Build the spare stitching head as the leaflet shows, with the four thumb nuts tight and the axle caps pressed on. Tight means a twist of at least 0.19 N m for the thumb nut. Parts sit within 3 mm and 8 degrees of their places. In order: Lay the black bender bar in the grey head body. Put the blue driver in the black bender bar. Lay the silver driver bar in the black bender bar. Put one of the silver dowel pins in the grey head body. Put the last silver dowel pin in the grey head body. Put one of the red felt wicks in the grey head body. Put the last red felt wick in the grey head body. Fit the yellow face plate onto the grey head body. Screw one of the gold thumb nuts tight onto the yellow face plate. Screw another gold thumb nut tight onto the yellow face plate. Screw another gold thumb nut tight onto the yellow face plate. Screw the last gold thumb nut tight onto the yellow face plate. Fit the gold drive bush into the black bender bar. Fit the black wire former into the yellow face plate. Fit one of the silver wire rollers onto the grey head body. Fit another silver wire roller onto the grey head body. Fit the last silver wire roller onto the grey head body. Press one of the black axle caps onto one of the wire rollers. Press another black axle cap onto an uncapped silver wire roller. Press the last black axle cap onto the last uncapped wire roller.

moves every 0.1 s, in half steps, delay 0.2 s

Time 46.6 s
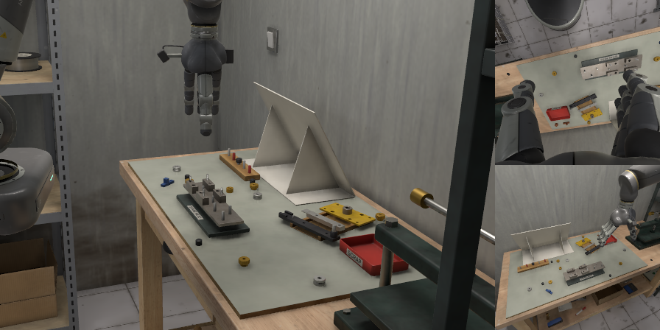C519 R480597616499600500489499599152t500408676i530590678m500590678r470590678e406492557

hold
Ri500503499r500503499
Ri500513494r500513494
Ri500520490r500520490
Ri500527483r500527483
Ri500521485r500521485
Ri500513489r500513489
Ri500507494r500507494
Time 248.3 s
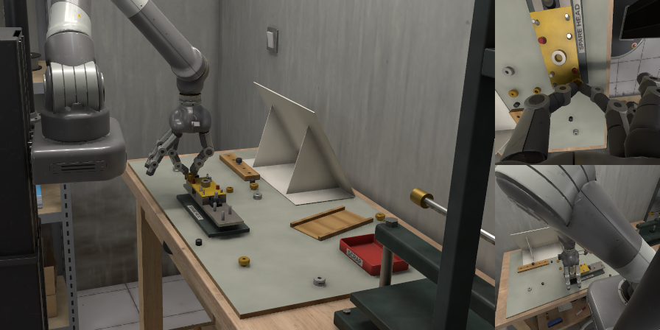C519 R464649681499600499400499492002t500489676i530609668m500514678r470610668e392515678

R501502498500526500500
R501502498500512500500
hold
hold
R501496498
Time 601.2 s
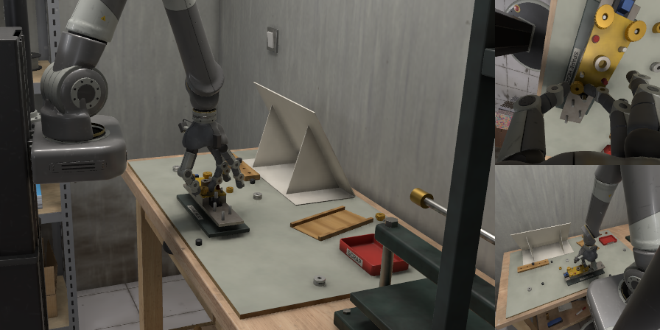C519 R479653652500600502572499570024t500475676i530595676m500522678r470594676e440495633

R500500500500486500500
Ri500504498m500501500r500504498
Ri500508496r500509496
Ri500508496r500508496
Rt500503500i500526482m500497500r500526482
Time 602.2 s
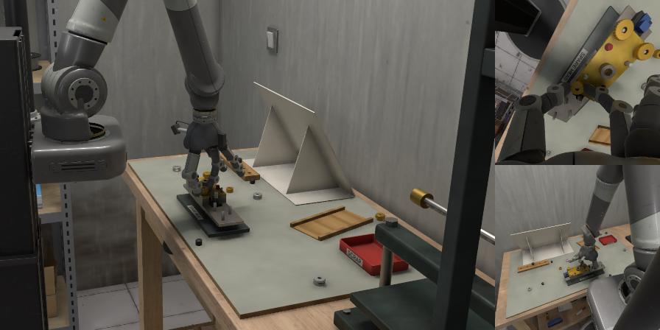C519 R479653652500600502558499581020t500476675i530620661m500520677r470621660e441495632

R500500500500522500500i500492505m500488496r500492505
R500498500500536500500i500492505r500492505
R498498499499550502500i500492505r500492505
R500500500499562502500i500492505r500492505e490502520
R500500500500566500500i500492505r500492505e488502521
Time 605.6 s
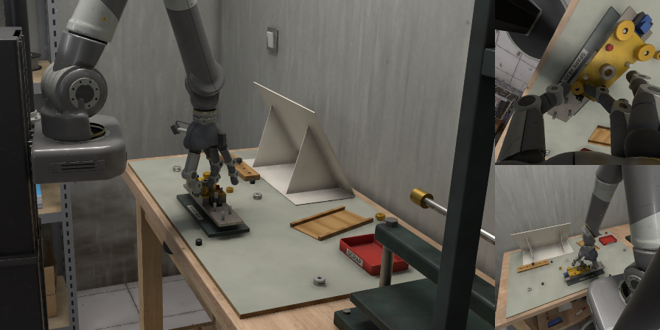C519 R479653652499600502557499582024t500475675i530596676m500522677r470596676e441495633

Rt500508498m500487496r500493505
R500500500500506500500i500495504r500492506
R500500500500516500500t500508498i500496503m500487496r500492505
R500500500500530500500i500497502r500492505
R500500500500544500500i500497502r500492505
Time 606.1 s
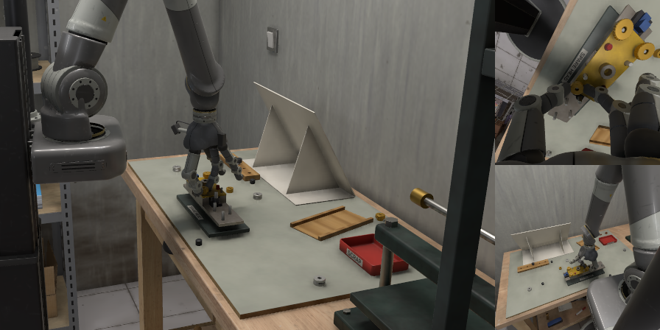C519 R479653652500600502562499578020t500476675i530612668m500520677r470611668e440495633

R498500499502554501500r500492505
R498500499502564501500i500497502r500493504
R500500500500566500500
R499500502499560502500
R500500500499548502500
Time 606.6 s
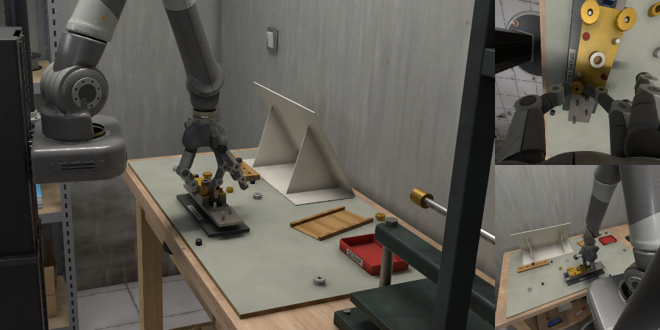C519 R478653651500600502591499541020t500476675i530608670m500520677r470600674e439495635

R500500500500534500500
R500500500500520500500
hold
hold
Rt500506498m500490497r500499500
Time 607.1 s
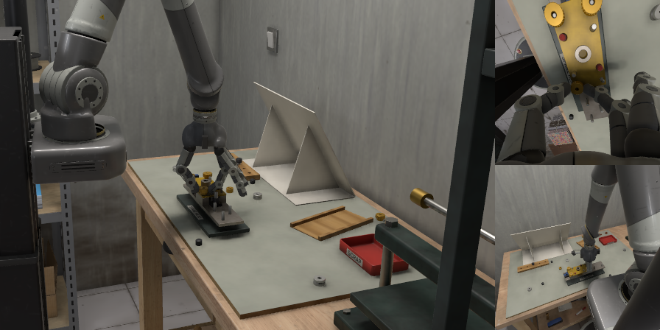C519 R478653650500600502600500507020t500476675i530607671m500520677r470599675e438495638

Rt500502499m500497499
Rt500499500m500501500r500501500
Rt500498500m500502500r500501500
hold
R500500500500490500500
R500500500501478498500
R500500500501464498500
R500500500500450500500
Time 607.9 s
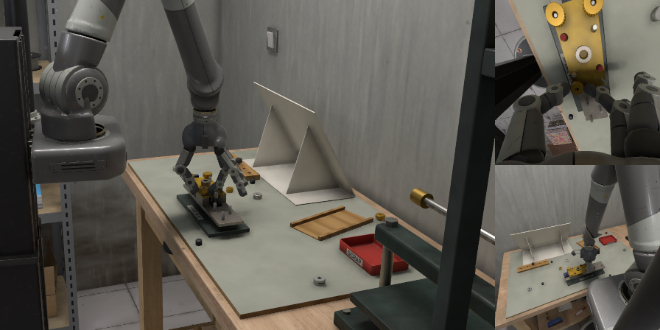C519 R478653651500600502599500513024t500474675i530607671m500522678r470599675e438495637

R500500500500440500500i500507495m500501500r500511494
R500500500500434500500i500510493m500502500r500518488
R498500499500438500500i500510493r500516489
R500500500500446500500i500508494r500510492
R501500498500460500500i500506495r500508494
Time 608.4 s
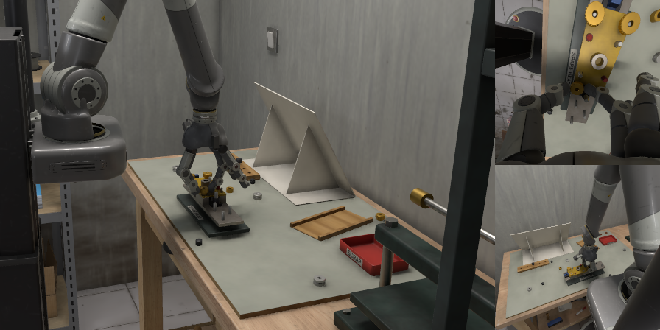C519 R478653652499600502578499562025t500474675i530614666m500523678r470612668e440495634

R501500498500474500500i500505496r500508494
R500500500500486500500i500505496r500509493
Rr500505496
Ri500503497r500504496
hold
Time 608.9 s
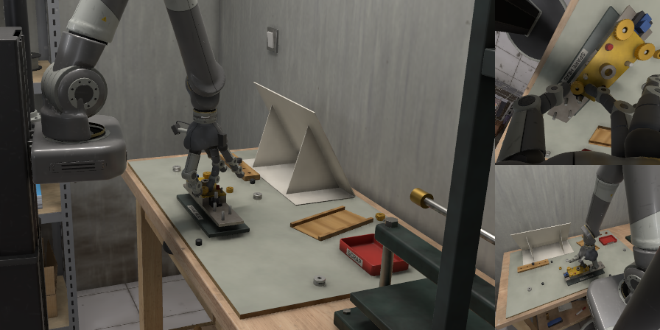C519 R479653652499600502557499582026t500474675i530622659m500524678r470621660e441495632

Rt500503500m500497500r500502498
Rt500501500i500499500r500501500
Rt500504499i500495504m500493498r500496504
Rt500507498i500493506m500489496r500493506
R500500500500502500500t500508497i500492506m500488495r500491508
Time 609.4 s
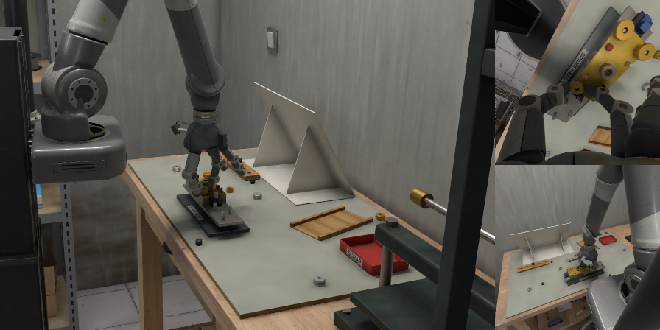C519 R479653652499600502558499582023t500475675i530623658m500522678r470625657e441495632

R500498500500510500500t500509497i500492506m500488496r500492507
R498498499500522500500i500492506r500492506e490500510
R498498499500538500500i500492505r500493505
R499498502500550500500i500492505m500488496
R500500500500560500500i500492505r500499500
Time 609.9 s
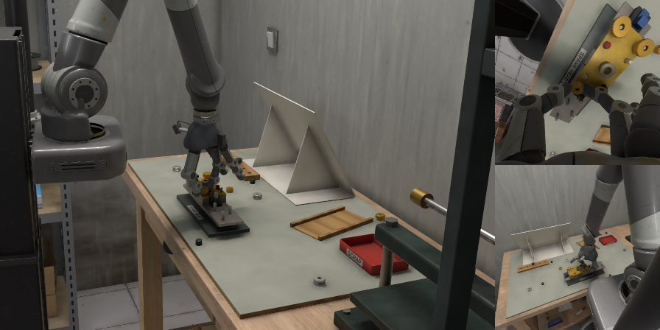C519 R479653652499600502565499576019t500477675i530613666m500520677r470613667e440495633

R500500500500566500500i500492505r500501499
R499498502500564500500i500492504
R500498500500554500500i500492504
R500500500500540500500
R499498502500528500500
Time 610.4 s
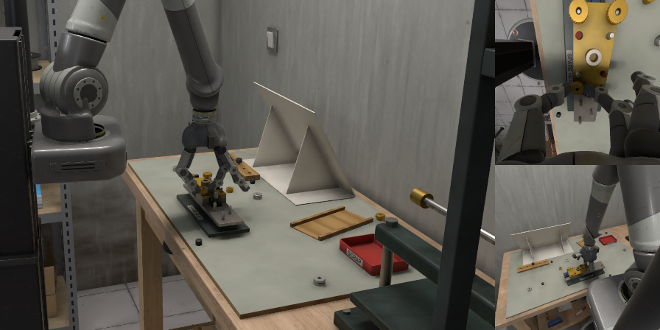C519 R478653651500600502597499524019t500477675i530599674m500520677r470603673e438495638

R499498502500514500500
hold
hold
Rt500506498m500491497r500504498
Rt500502499m500497499r500501499
Rt500499500m500501500r500499500
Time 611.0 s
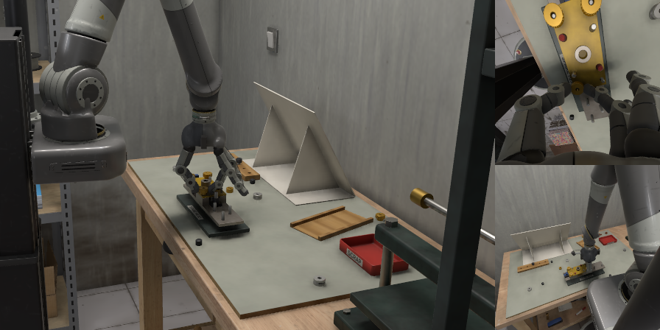C519 R477653650501600502600499506019t500477675i530595676m500520677r470603673e437495639

R502500501500490500500t500498500m500501500r500499501
R500500500500476500500t500499500
R501500498500462500500
R501500498500450500500i500504498m500501500r500502499
R500500500500440500500
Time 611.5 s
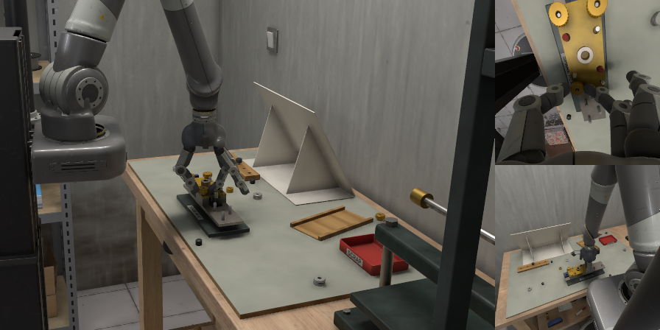C519 R478653651501600502599499515023t500475675i530595676m500522677r470604673e437495638

R500500500500434500500
R500500500500438500500
R500498500500446500500
R500498500500458500500
R501500498500472500500
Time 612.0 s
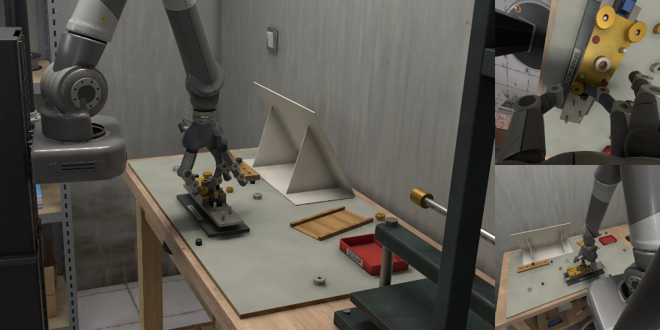C519 R478653652500600502575499566024t500475675i530599674m500523678r470606672e440495634

R501500498500486500500
R500500500
hold
hold
Rt500499500i500526483r500519485
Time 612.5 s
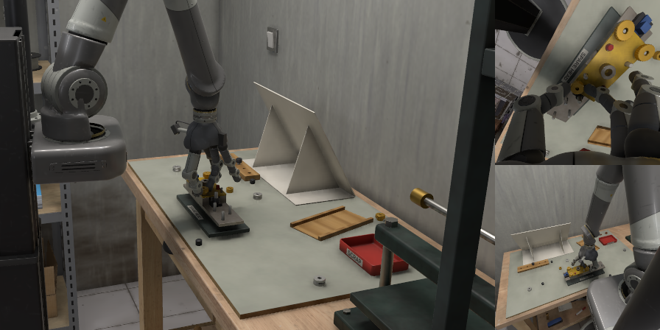C519 R479653652499600502557499582024t500475675i530599674m500523678r470606672e441495632

Rt500502500i500524485m500495499r500517486
Rt500505499i500511493m500490497r500510492
Rt500509498i500496503m500487496r500499501
Ri500493506r500495504
Rt500508498i500495503m500488496r500494504
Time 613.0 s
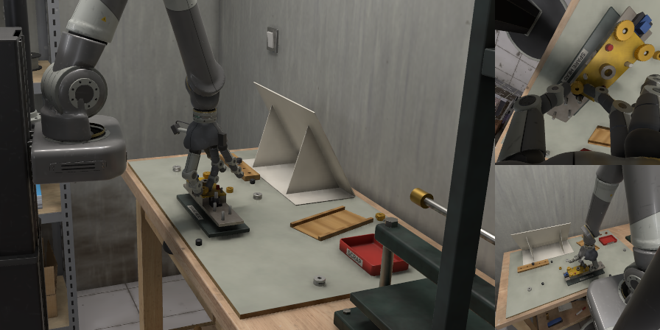C519 R479653652499600502557499582020t500476675i530615665m500520677r470616664e441495632

R500500500500506500500i500497502m500487496r500495504
R500500500500516500500t500508498i500496503r500496503
R500500500500530500500i500493504r500495503
R498500499500544500500t500509497i500496502r500497502
R498500499500556500500
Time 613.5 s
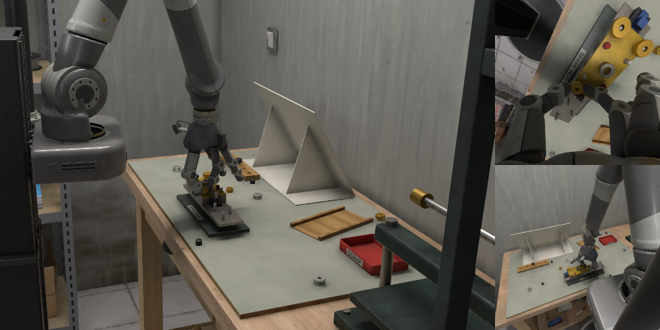C519 R479653652499600502564499576019t500477675i530609669m500519677r470610669e440495633

R500500500500566500500i500496502r500498501
R500500500500566500500t500508497i500494503r500498501
R500500500499560502500
R500502500499548502500i500495502r500497501
R500502500500534500500i500495502
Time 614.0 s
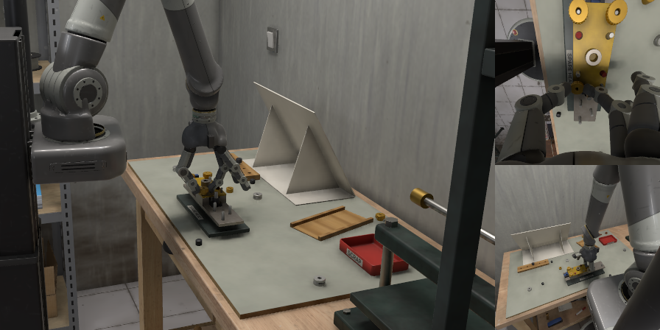C519 R478653651500600502597500523019t500477675i530600674m500520677r470605672e438495637

R500500500501520498500i500495502r500496502
R500500500500508500500r500495502
hold
Rr500496502
Rr500497501
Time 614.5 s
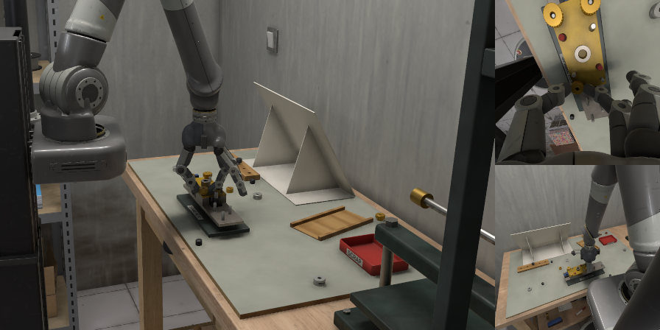C519 R478653650500600502600500505019t500477675i530595676m500520677r470599674e437495638

Rt500504499m500493498r500499501
Rt500499500m500499500r500501499
Rt500498500m500501500r500502499
Rt500498500m500502500
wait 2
R500500500500494500500
R500500500500484500500
R500500500501470498500t500501500
R500500500501456498500
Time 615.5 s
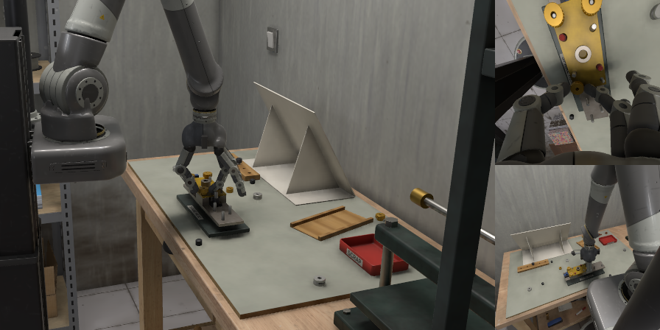C519 R478653651500600502600500509024t500475676i530594676m500522678r470598675e438495638

R500500500500444500500t500500499i500510495m500501500r500509495
R500500500500434500500t500499500
R500500500500434500500
R500500500500442500500
R500498500500452500500i500509494m500501500r500509495e504500495
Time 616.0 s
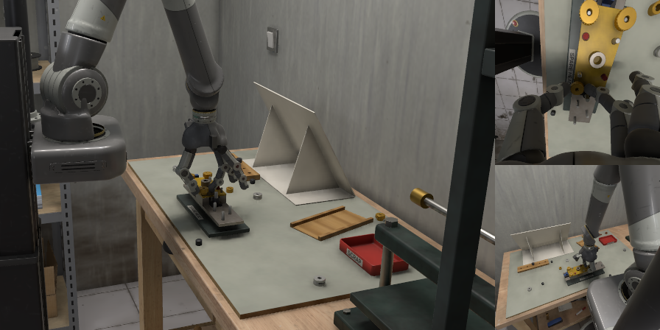C519 R478653652500600502582499557025t500474675i530603672m500523678r470605671e440495634

R500498500500466500500i500513491r500512492
R500500500500480500500i500516489r500513491
R500500500500492500500r500509493
hold
R500500500i500503498r500502498
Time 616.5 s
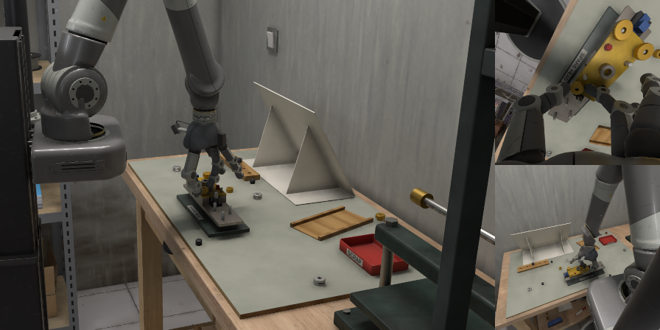C519 R479653652499600502558499582026t500474675i530616663m500524678r470617663e440495633

Rr500503497
Ri500502498m500499500
Rt500503499i500500499m500495498r500503498
Rt500502500i500501499m500497500r500504496
Rm500498500r500503497
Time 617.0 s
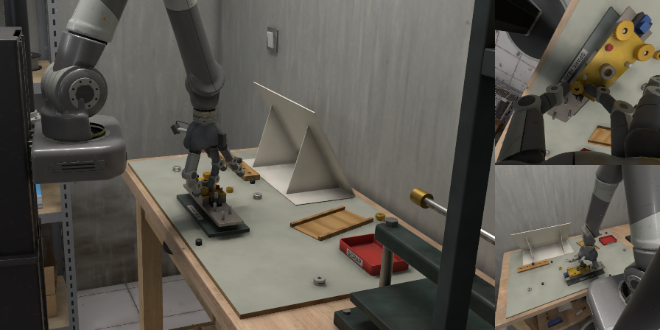C519 R479653652499600502557499582026t500474675i530623659m500523678r470621660e441495633

Rt500504499i500502499m500493498r500497502
Rt500508497i500496503m500488495r500493506
R500500500500506500500t500508497i500492507m500488495r500492506
R498500499500516500500t500509497i500492506m500488496r500492506
R498500499500530500500i500492506r500492506
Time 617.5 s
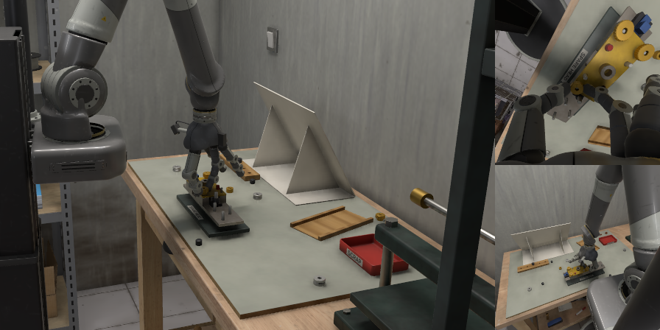C519 R479653652499600502559499581020t500476675i530618663m500520677r470618663e441495633

R500500500500544500500i500492505r500492505
R500500500500556500500t500508498i500492505r500492505
R500498500500564500500i500492505r500492505
R500500500499566502500i500492504r500492505
R500500500500560503500r500492504
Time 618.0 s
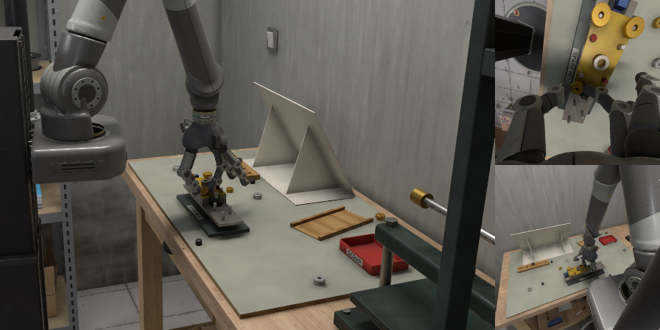C519 R478653651500600502585499552020t500477675i530606671m500520677r470607670e439495635

R500500500500548500500i500496502r500493503
R500500500500534500500i500495502r500495502
R500500500500520500500
hold
hold
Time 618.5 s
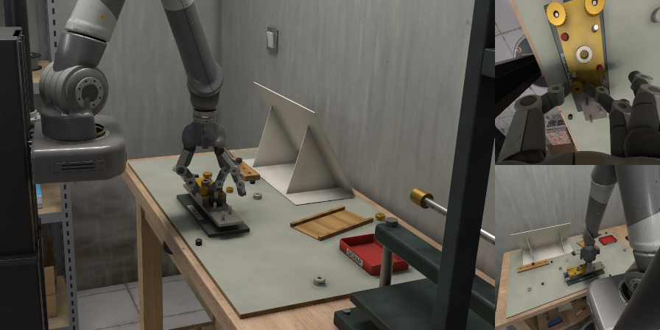C519 R478653650500600502600500508020t500477675i530597675m500520677r470596675e438495638

Rt500506498m500491497r500499501
Rt500502499m500497499r500499500
Rt500499500m500501500r500501500
R500500500500490500500t500498500m500501500r500501499
R500500500500476500500t500499500m500501500
R500500500500462500500
R500500500501450498500
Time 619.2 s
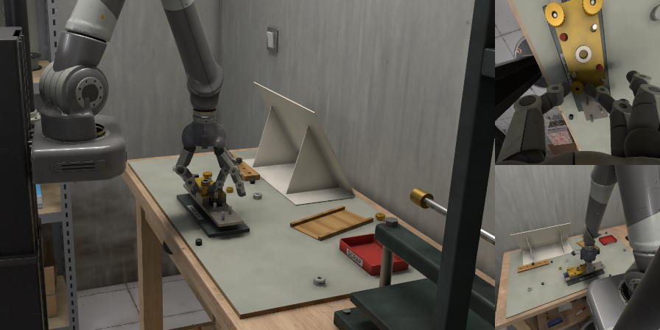C519 R478653651500600502599500512023t500475675i530595676m500522677r470596675e438495638

R500500500501440498500
R500500500500434500500
R500500500500438500500
R500500500500446500500
R500498500500460500500
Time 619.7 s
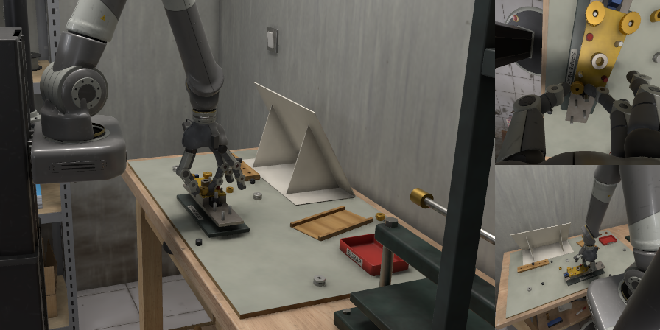C519 R479653652500600502578499562024t500475675i530595676m500522677r470596675e440495634

R500498500500474500500i500504498r500503499
R500500500500486500500
Rr500503499
hold
hold
